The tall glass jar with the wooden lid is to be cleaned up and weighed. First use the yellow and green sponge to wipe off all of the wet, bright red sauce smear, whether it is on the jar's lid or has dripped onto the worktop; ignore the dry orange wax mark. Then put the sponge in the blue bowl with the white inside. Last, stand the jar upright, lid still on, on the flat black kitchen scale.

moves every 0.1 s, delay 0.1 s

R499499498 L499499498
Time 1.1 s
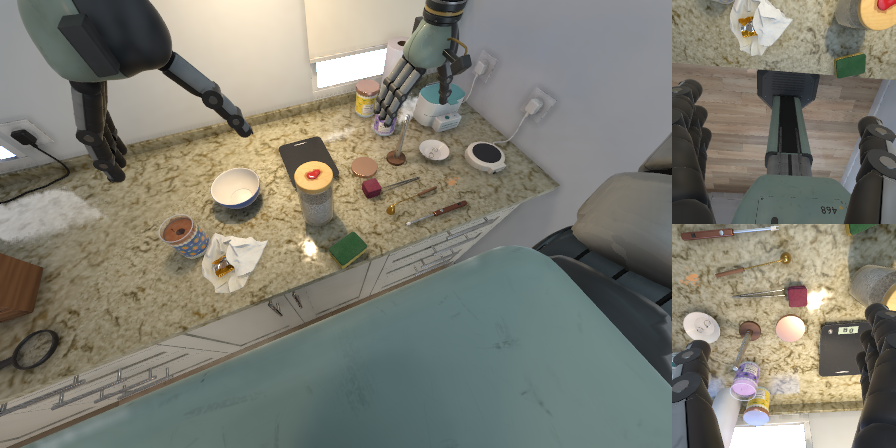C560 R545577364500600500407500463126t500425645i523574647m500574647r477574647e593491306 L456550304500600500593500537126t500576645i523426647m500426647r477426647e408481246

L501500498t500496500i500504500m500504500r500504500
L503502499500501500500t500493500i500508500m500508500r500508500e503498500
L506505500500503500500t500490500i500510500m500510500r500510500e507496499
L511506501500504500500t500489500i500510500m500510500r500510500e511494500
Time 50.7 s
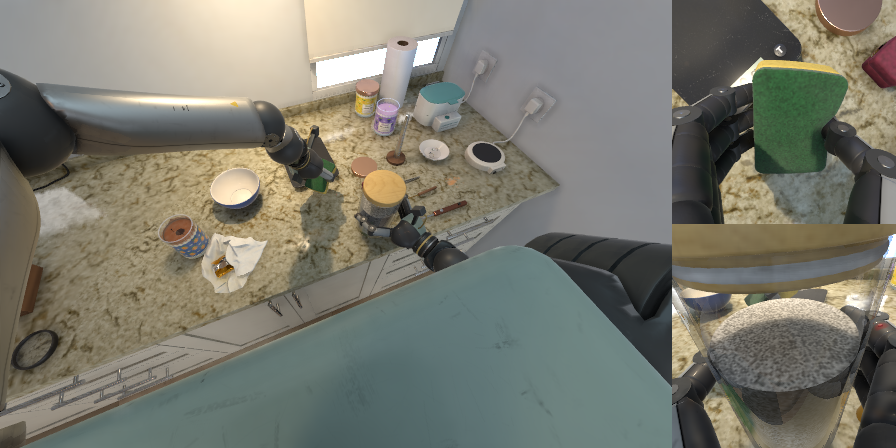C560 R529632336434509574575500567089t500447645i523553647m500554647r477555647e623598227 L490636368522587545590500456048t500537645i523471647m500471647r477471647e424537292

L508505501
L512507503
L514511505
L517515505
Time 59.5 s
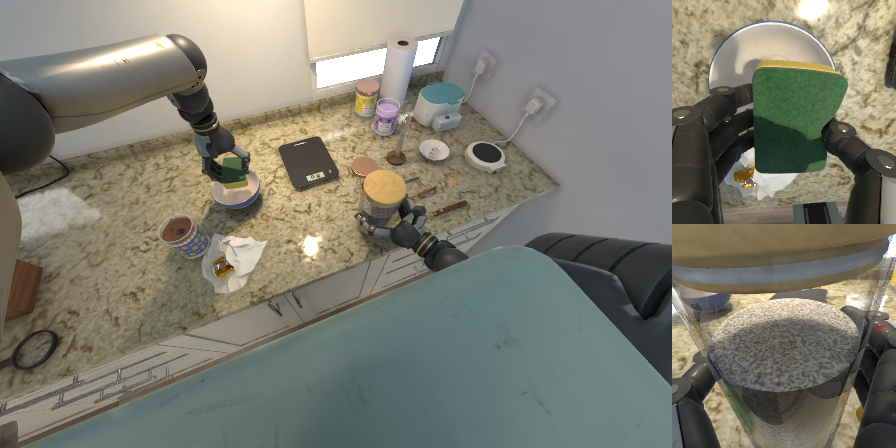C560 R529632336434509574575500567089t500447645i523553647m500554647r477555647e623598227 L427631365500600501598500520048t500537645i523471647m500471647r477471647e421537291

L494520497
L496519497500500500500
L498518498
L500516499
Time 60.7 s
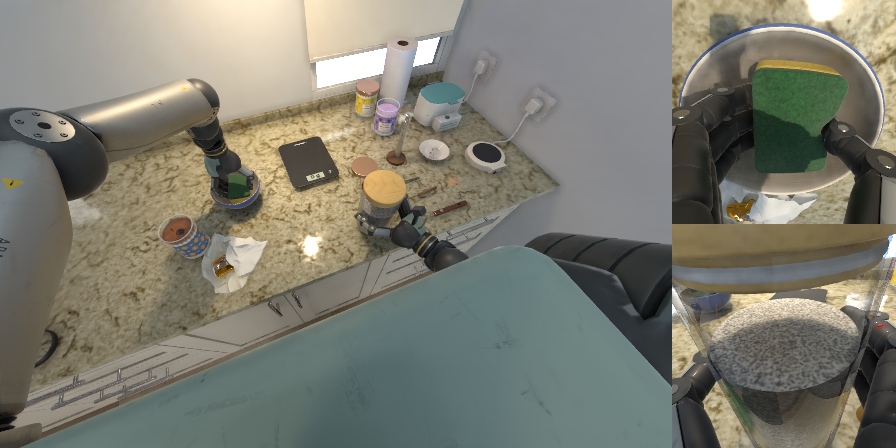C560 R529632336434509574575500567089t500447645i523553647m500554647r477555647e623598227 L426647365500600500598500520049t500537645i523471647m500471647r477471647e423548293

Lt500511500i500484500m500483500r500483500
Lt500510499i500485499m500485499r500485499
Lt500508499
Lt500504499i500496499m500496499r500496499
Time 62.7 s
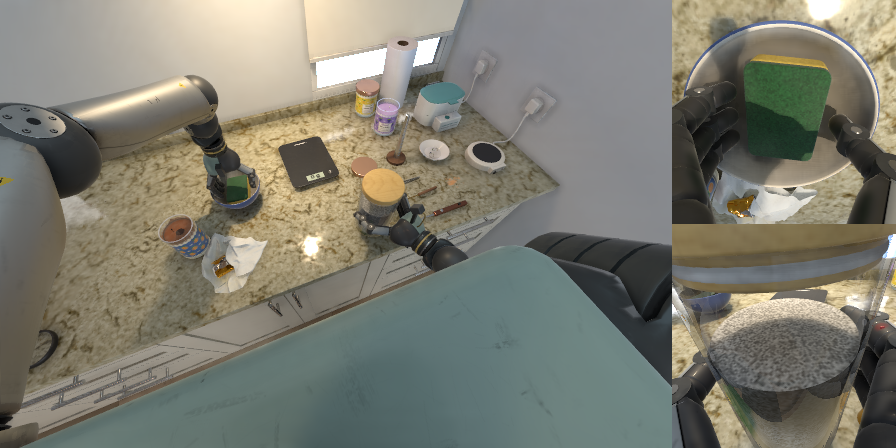C560 R528631337434509574575500567089t500447645i523553647m500554647r477555647e623599228 L426645365500600500598500520078t500549645i523453647m500453647r477452647e422546293

R491495510 L499480498
R488494513 L499477498
R486494515500500499500 L500476497t500502500i500498500m500498500r500498500
R483493518 L500473496t500505500i500495500m500495500r500495500
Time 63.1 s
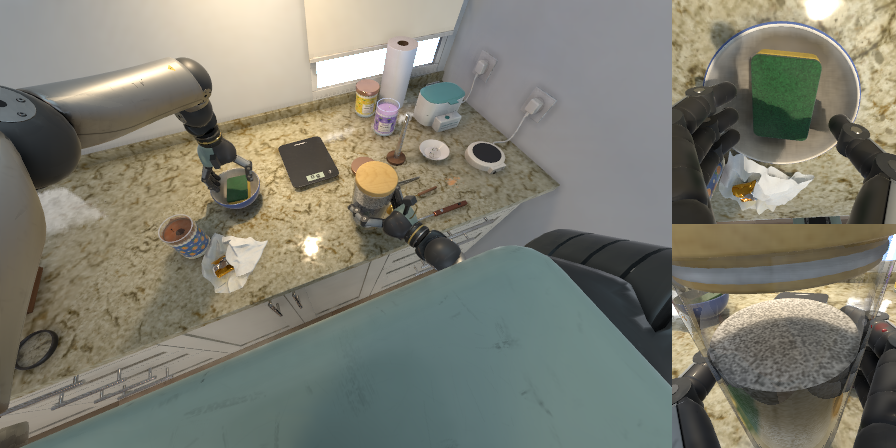C560 R523630344434509574575500567089t500447645i523553647m500554647r477555647e620605234 L426635365500600500598500520079t500549645i523453647m500453647r477452647e421539292

R482492521 L499472495t500509500i500491500m500491500r500492500
R481492523499500499500 L498473493t500511500i500489500m500489500r500490500
R479492526 L497474492t500513500i500488500m500488500r500489500
R476491529 L497476491t500512500i500489500m500488500r500488500
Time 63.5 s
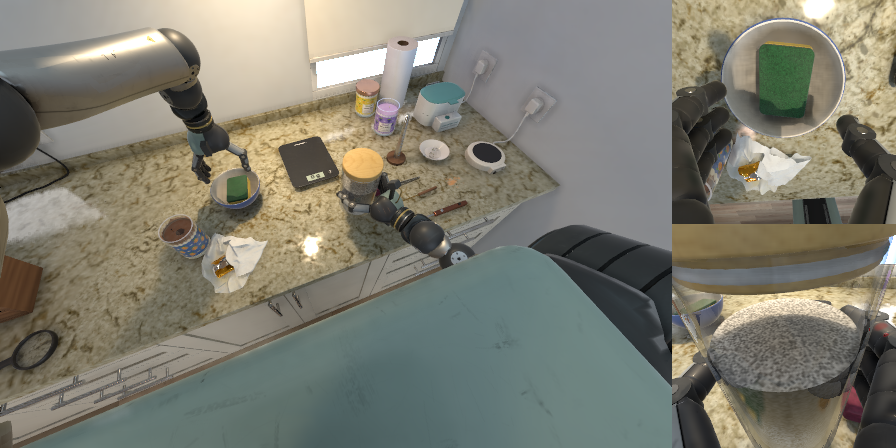C560 R515628355434510574575500567089t500447645i523553647m500554647r477555647e614614245 L426624363500600501598500521100t500559645i523441647m500441647r477442647e418531289

R474492531 L497478490t500511500i500490500m500490500r500490500
R473491535e476518541 L497479487t500510501m500489500r500490500
R472492536499500499500e474515543 L496480485t500509500i500492500m500492500
R472492537e472513542 L495482482r500495500
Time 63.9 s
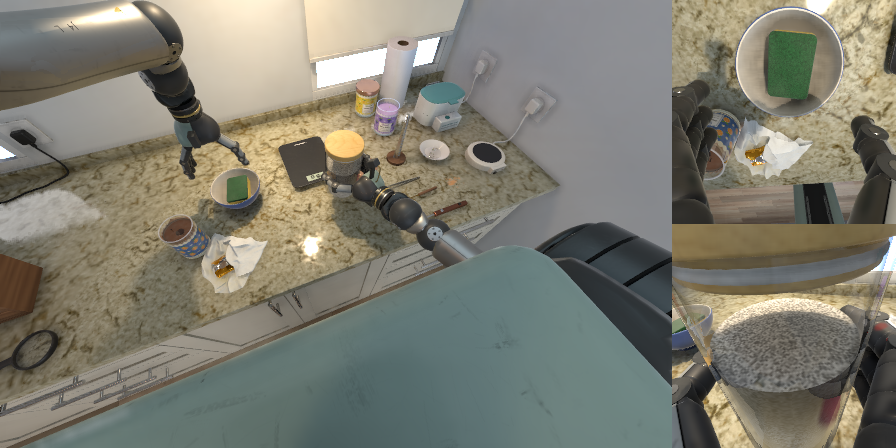C560 R505627368434510574575500567089t500447645i523553647m500554647r477555647e607620256 L425616359500600501598500520124t500571645i523431647m500429647r477430647e415526286

R473494535 L493485480r500497500
R475494532500500499500 L492488480t500502500i500499500
R476495530499500499500 L493490481
R478495530499500499500 L494492481
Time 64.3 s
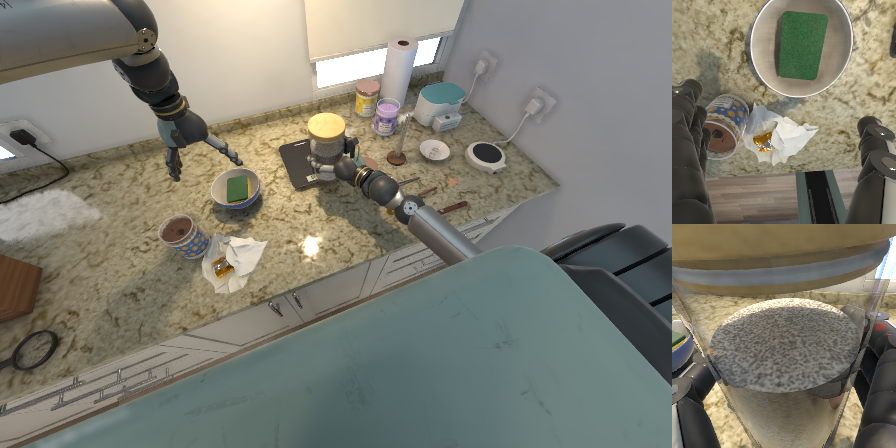C560 R493625386434511574575500567089t500447645i523552647m500554647r477555647e592626275 L422610351500600501598500521126t500576645i523426647m500426647r477426647e406519279

R480496529 L495494482
R481497525 L496495485
R482498522499500499500 L498496487
R484499519 L499497490
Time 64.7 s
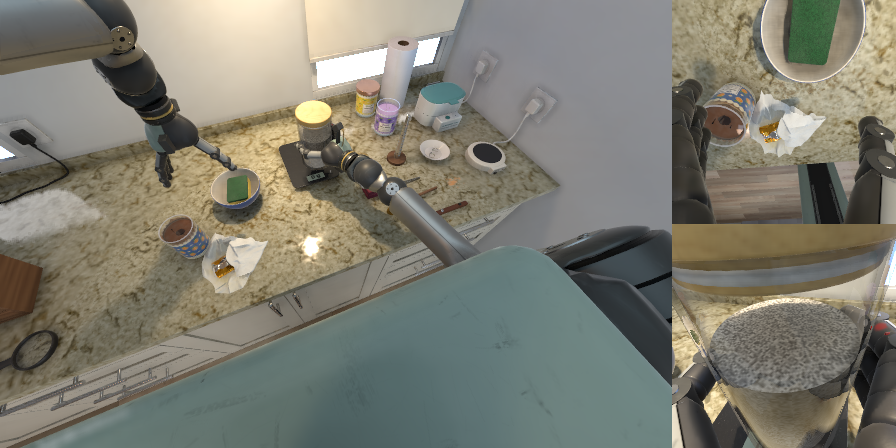C560 R485626396434512574574500567089t500447645i523552647m500554647r477555647e584626283 L420608346500600501598500521126t500576645i523426647m500426647r477426647e401517275

R486500516e483496519 L499498493e502496500
R488501514
R491501512
R493502509499500499500
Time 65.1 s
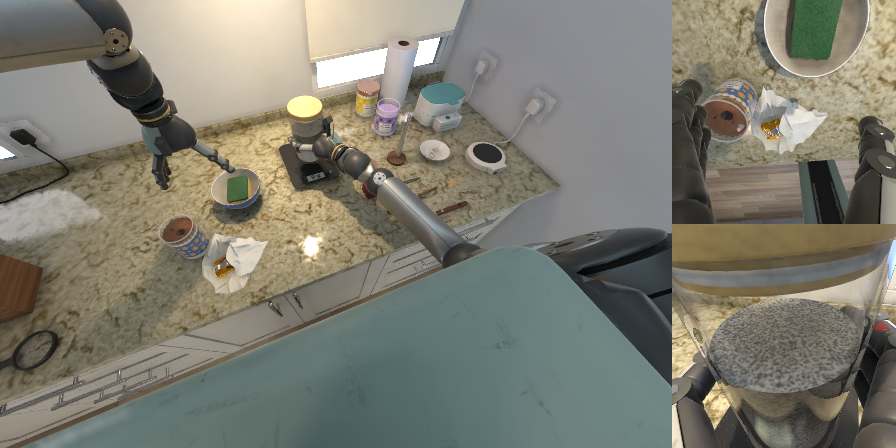C560 R479628405434513574574500567089t500447645i523552647m500554647r477555647e575625292 L420608344500600500598500520126t500576645i523426647m500426647r477426647e400515274

R494502506
R495502504
R496502502
R498502501
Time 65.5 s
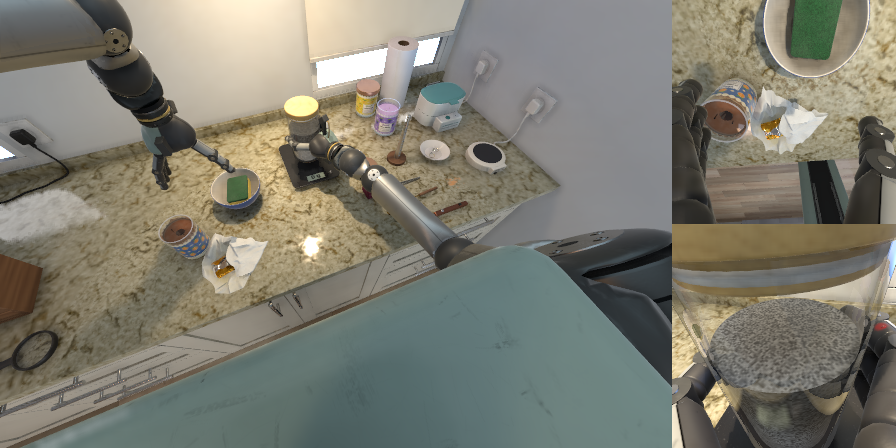C560 R476630408434514574574500567089t500447645i523552647m500554647r477555647e572624294 L420608344500600500598500520126t500576645i523426647m500426647r477426647e400515274

R499501501
R499501500
R499501499
R499501499
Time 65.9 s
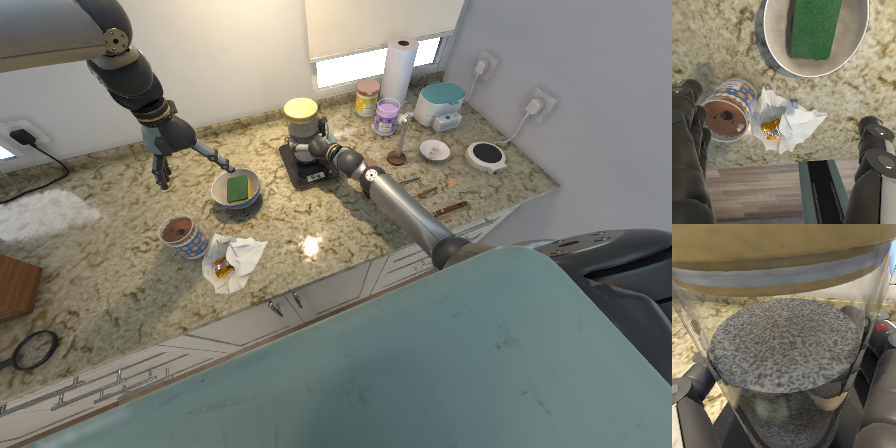C560 R476632409434514574574500567089t500447645i523552647m500554647r477555647e570624294 L420608344500600500598500520126t500576645i523426647m500426647r477426647e400515273

R500500499
R500500498
R500500498
R500499498
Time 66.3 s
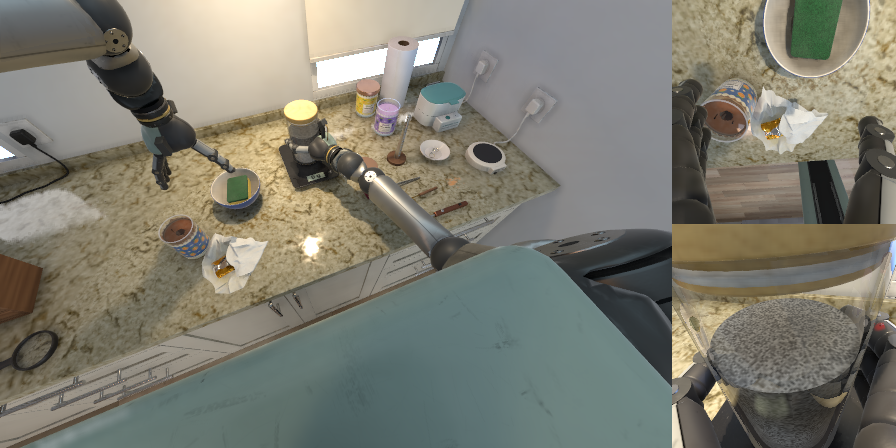C560 R476634409434514574574500567089t500447645i523552647m500554647r477555647e570625294 L420608344500600500598500520126t500576645i523426647m500426647r477426647e400515274

R500498498
R500498497
hold
R500497498
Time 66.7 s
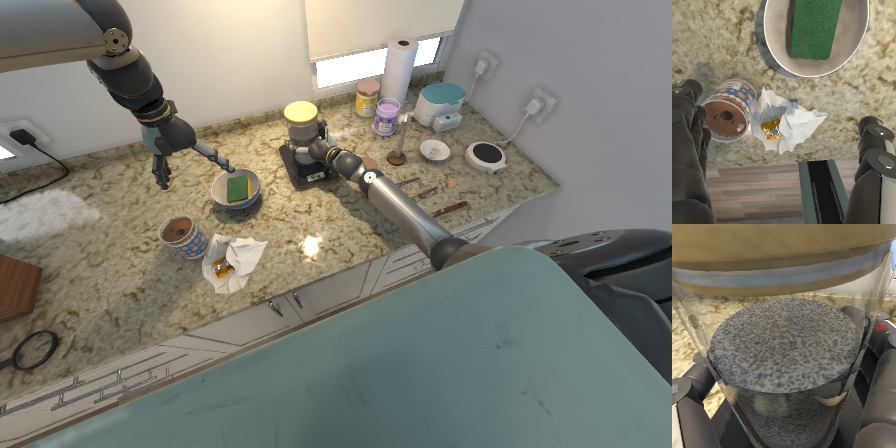C560 R476635409434514574574500567089t500447645i523552647m500554647r477555647e570625294 L420608344500600500598500520126t500576645i523426647m500426647r477426647e400515274

R500497498
R500498498
R500499498
hold
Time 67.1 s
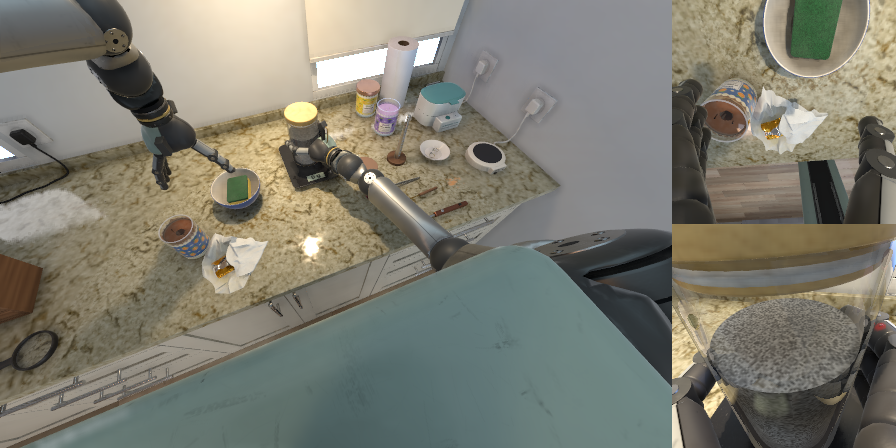C560 R476635409434514574574500567089t500447645i523552647m500554647r477555647e570625294 L420608344500600500598500520126t500576645i523426647m500426647r477426647e400515274

R500498499
hold
hold
hold
